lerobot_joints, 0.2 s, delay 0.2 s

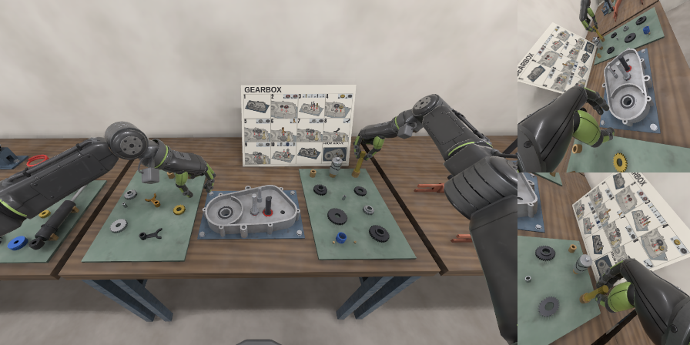R joints 83 31 -68 20 103 -71 -63, 668 -361 95, 0 0 -100, 70 72 0, 6, tips 15 36 125, 24 58 125, 6 56 125, -10 42 56, -22 42 51. L joints 70 53 -68 102 89 -63 -15, 496 168 107, 0 0 -100, -51 86 0, 34, tips 15 -22 124, 24 -71 125, 6 -71 125, -10 -40 66, -22 -39 59. Torso joints 335. Base. Head 0 43. Camera 107 -1 541, 73 0 -68, 0 -100 0
{"right_j1.pos": 82.7, "right_j2.pos": 31.0, "right_j3.pos": -68.1, "right_j4.pos": 20.4, "right_j5.pos": 103.2, "right_j6.pos": -71.4, "right_j7.pos": -63.0, "right_grip.pos": 7, "right_thumb_x.pos": 15.0, "right_thumb_y.pos": 35.7, "right_thumb_z.pos": 124.6, "right_index_x.pos": 24.4, "right_index_y.pos": 58.4, "right_index_z.pos": 125.5, "right_middle_x.pos": 5.8, "right_middle_y.pos": 56.0, "right_middle_z.pos": 124.9, "right_ring_x.pos": -10.3, "right_ring_y.pos": 42.0, "right_ring_z.pos": 56.0, "right_little_x.pos": -21.7, "right_little_y.pos": 41.8, "right_little_z.pos": 50.7, "left_j1.pos": 70.4, "left_j2.pos": 52.8, "left_j3.pos": -67.6, "left_j4.pos": 101.7, "left_j5.pos": 88.7, "left_j6.pos": -62.7, "left_j7.pos": -14.9, "left_grip.pos": 35, "left_thumb_x.pos": 15.0, "left_thumb_y.pos": -22.5, "left_thumb_z.pos": 124.2, "left_index_x.pos": 24.1, "left_index_y.pos": -71.4, "left_index_z.pos": 125.2, "left_middle_x.pos": 6.5, "left_middle_y.pos": -71.0, "left_middle_z.pos": 124.9, "left_ring_x.pos": -9.9, "left_ring_y.pos": -40.3, "left_ring_z.pos": 65.8, "left_little_x.pos": -21.7, "left_little_y.pos": -38.6, "left_little_z.pos": 59.3, "t1.pos": 335.0, "forward.pos": 0.0, "left.pos": 0.0, "turn_left.pos": 0.0, "pan.pos": 0.0, "tilt.pos": 43.0}

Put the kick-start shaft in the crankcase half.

{"right_j1.pos": 84.4, "right_j2.pos": 32.1, "right_j3.pos": -68.0, "right_j4.pos": 22.5, "right_j5.pos": 102.4, "right_j6.pos": -72.9, "right_j7.pos": -60.9, "right_grip.pos": 0, "right_thumb_x.pos": 16.0, "right_thumb_y.pos": 49.2, "right_thumb_z.pos": 119.9, "right_index_x.pos": 22.2, "right_index_y.pos": 51.4, "right_index_z.pos": 123.3, "right_middle_x.pos": 6.0, "right_middle_y.pos": 51.9, "right_middle_z.pos": 122.9, "right_ring_x.pos": -10.5, "right_ring_y.pos": 42.3, "right_ring_z.pos": 55.8, "right_little_x.pos": -21.3, "right_little_y.pos": 41.8, "right_little_z.pos": 50.6, "left_j1.pos": 70.4, "left_j2.pos": 52.8, "left_j3.pos": -67.6, "left_j4.pos": 101.8, "left_j5.pos": 88.7, "left_j6.pos": -62.6, "left_j7.pos": -14.9, "left_grip.pos": 35, "left_thumb_x.pos": 15.0, "left_thumb_y.pos": -22.6, "left_thumb_z.pos": 124.3, "left_index_x.pos": 24.0, "left_index_y.pos": -71.5, "left_index_z.pos": 125.2, "left_middle_x.pos": 6.4, "left_middle_y.pos": -71.0, "left_middle_z.pos": 124.9, "left_ring_x.pos": -9.9, "left_ring_y.pos": -40.2, "left_ring_z.pos": 65.4, "left_little_x.pos": -21.5, "left_little_y.pos": -38.6, "left_little_z.pos": 59.3, "t1.pos": 335.0, "forward.pos": -0.2, "left.pos": -0.2, "turn_left.pos": 0.0, "pan.pos": 0.1, "tilt.pos": 43.0}
